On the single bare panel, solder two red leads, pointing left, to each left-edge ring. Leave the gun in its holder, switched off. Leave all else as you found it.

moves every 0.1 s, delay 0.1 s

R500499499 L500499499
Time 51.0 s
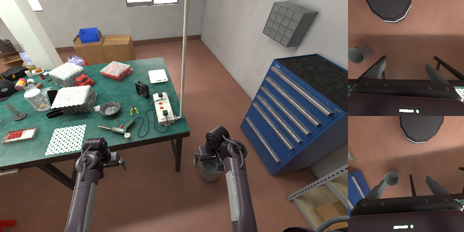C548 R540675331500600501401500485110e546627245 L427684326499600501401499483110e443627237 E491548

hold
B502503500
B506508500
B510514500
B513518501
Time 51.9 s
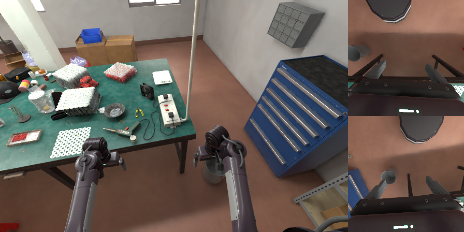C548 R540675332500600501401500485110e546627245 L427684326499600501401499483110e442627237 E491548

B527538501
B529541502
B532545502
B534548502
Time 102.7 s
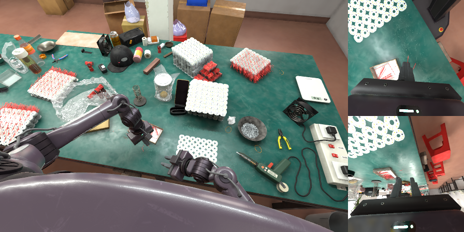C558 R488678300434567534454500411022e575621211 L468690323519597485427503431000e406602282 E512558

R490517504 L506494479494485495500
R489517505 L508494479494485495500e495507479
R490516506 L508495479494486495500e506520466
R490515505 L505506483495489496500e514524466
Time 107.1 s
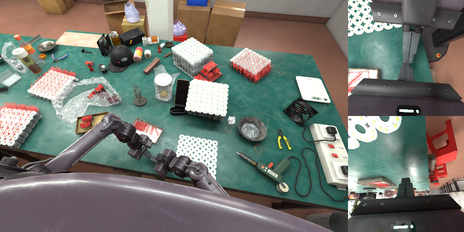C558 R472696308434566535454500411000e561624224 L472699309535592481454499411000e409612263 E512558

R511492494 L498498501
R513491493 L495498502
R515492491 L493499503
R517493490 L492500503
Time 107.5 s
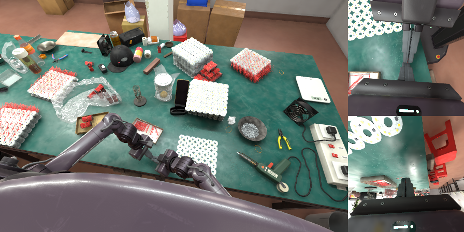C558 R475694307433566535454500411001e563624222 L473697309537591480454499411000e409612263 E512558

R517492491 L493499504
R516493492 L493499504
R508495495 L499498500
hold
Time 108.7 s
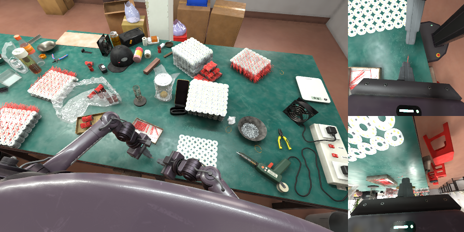C558 R481691303433566534454500411000e568623217 L471696310535592481455499411000e408612263 E512558

hold
hold
hold
hold
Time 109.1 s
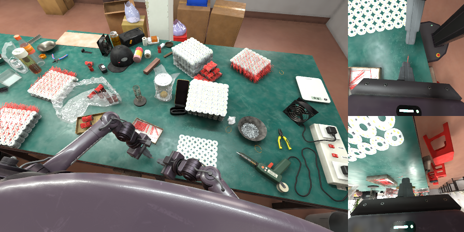C558 R481691303433566534454500411000e568623217 L471696310535592481455499411000e408612263 E512558

hold
hold
hold
hold
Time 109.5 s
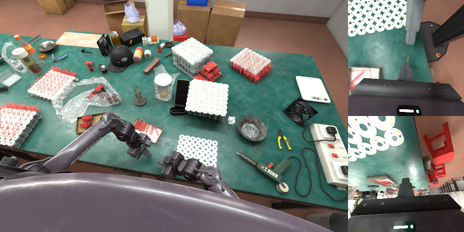C558 R481691303433566534454500411000e568623217 L471696310535592481455499411000e408612263 E512558

hold
hold
hold
hold
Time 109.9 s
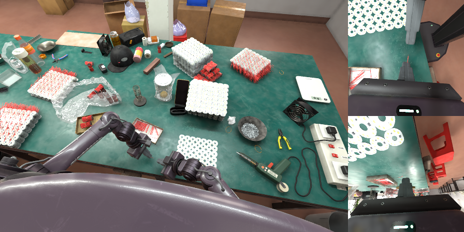C558 R481691303433566534454500411000e568623217 L471696310535592481455499411000e408612263 E512558

hold
hold
hold
hold
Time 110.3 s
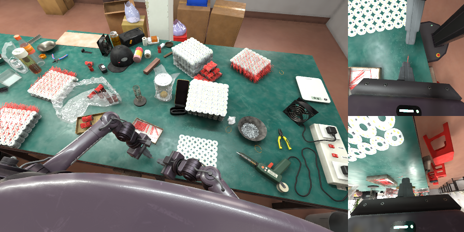C558 R481691303433566534454500411000e568623217 L471696310535592481455499411000e408612263 E512558

R499498502501500501527 L498493501
R499497506502500503500 L495487502502503500500
R499497507502500504500 L496490501508520496500
R499498507502500503500 L499497499514537492500
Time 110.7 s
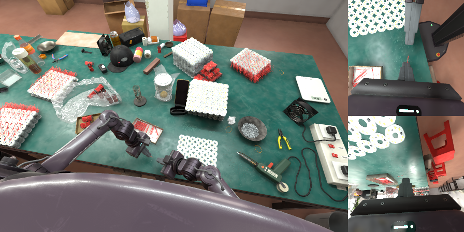C558 R481690305432564535454500411000e568624218 L470694311535592481453500412000e407611264 E512558

R498497507502500503500 L501500500518545491500
R498497506501500503500 L502500499518546490500
R500498503501500502500 L501499499518546490500
L500499498519546491500
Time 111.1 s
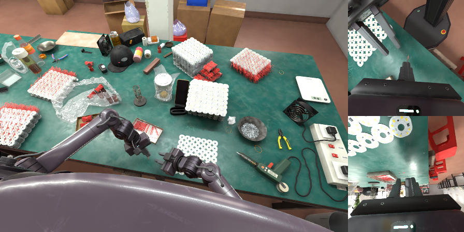C558 R480689308429560537454500411027e567624220 L469693311536592482412526460000e404607267 E512558

L500499499519546491500
L502500499517543490500
R500499499 L505502500508526489500
L508505500499508488500
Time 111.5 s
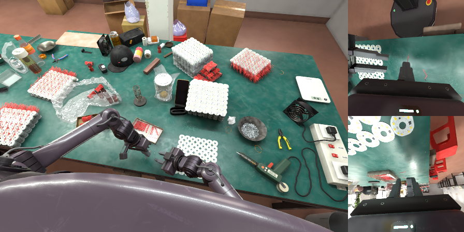C558 R480689308429559537454500411027e567624220 L469694311537591482415541534000e401604270 E512558

L509506500495501488500
R500500499 L508506499494500488500
R496503501 L508507499493500489500
R492506503 L508507499494500489500
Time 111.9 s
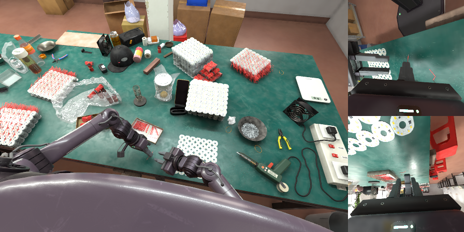C558 R480689308429560537454500411027e567624220 L472696311551582475427557537000e405606273 E512558

R491507504 L505509499
R491507504 L501510498499500498500
R491507503 L500506498
R492507503
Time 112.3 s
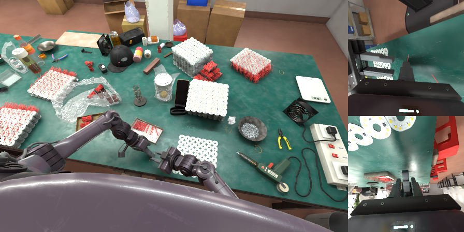C558 R475692310429560537454500411027e563624223 L474701311560574470434567533000e411608276 E512558

R496504501
hold
hold
R500500500
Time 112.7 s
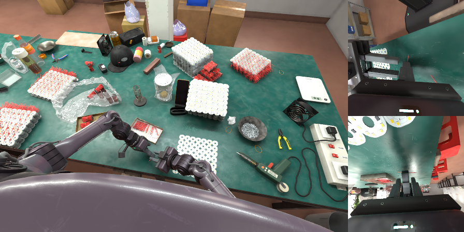C558 R473694311429559537454500411027e561624225 L474701311560574470434567533000e411608277 E512558

R497503502
R494506504
R492507505
R491506505
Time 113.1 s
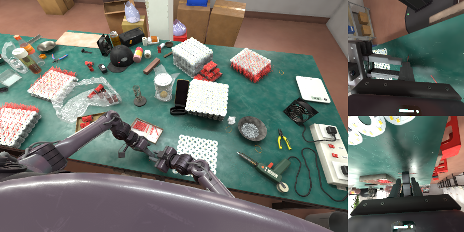C558 R472696313429559537454500411027e560624228 L474701311560574470433567533000e411608277 E512558

R491506505
R492506504
R496505501 L499497500
R501503499 L497494501
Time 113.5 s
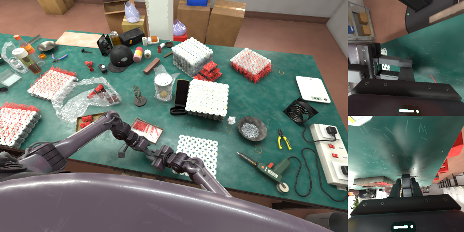C558 R467699315429559537454500411027e556624232 L474701311560574470433567533000e411608276 E512558

L497493502
L496493501e495494503
R503502498 L495492502e493492505
L493490504e493492505
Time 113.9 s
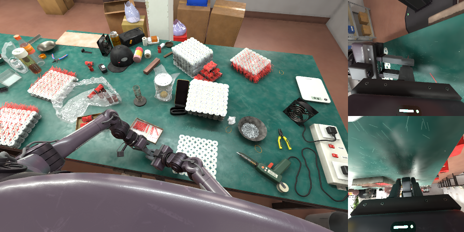C558 R467699316428559537454500411027e555624233 L473700311560574470434567533000e409607277 E512558

L488484506e489488506
L484479508e486484508
L487483507500500501500e490488507
L491488506
